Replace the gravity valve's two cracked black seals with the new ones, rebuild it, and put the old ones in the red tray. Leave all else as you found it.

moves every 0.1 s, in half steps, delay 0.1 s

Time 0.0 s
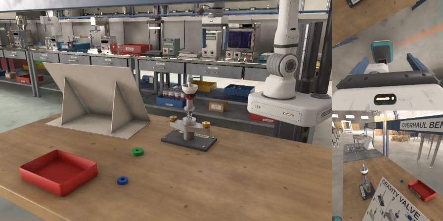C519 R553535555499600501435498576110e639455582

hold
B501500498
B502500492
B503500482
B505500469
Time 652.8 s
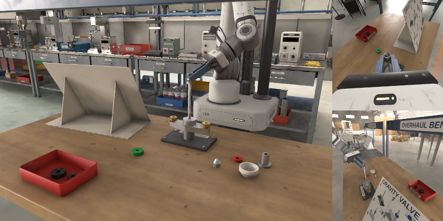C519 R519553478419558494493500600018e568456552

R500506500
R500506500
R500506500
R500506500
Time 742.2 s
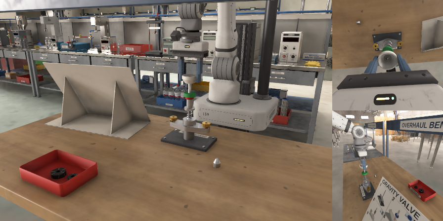C519 R521555479499600501414498551053e561456552

R501504502
R501504502
R500504500
R500504500
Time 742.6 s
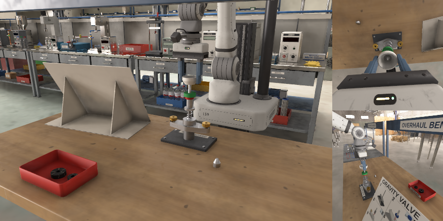C519 R521556479499600501414499551053e561456552

R500504500
R501504502
hold
R500500500
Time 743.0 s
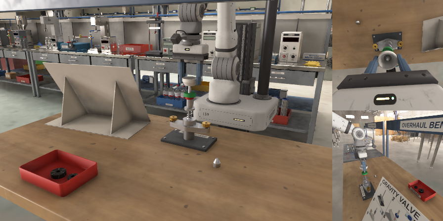C519 R521557479499600501414498551053e561456551

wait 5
R500500500
R500504500
R498506501
R498508501
R500510500
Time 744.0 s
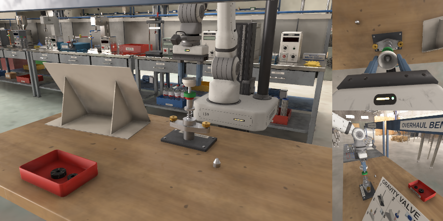C519 R521558479499600501414498551053e561456551

R502512499
R500512500
R501510502
R500508500
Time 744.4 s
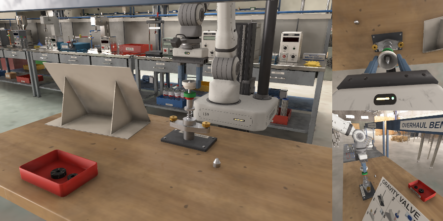C519 R521560479499600501414498551053e560457550

R500508500
R500508500
R500506500
R500506500
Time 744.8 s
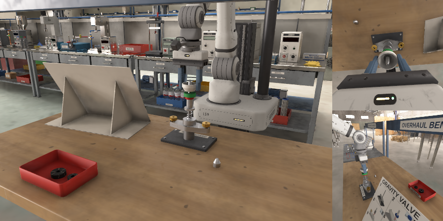C519 R521562479499600501414498551053e560457549

hold
R500504500
hold
R500502500
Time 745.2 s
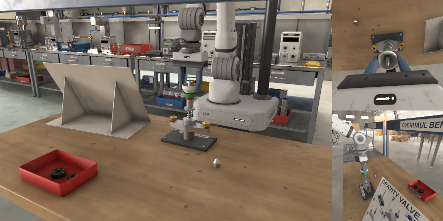C519 R521563479499600501414499551053e559457549

R500502500
R500504500
R500504500
R500500500
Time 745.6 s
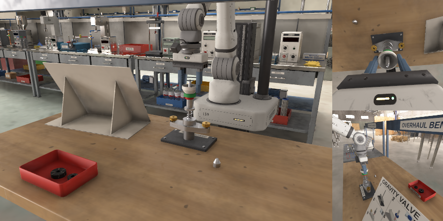C519 R521564479499600501414498551053e559457548

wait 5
R500500500500500500517
hold
hold
hold
hold
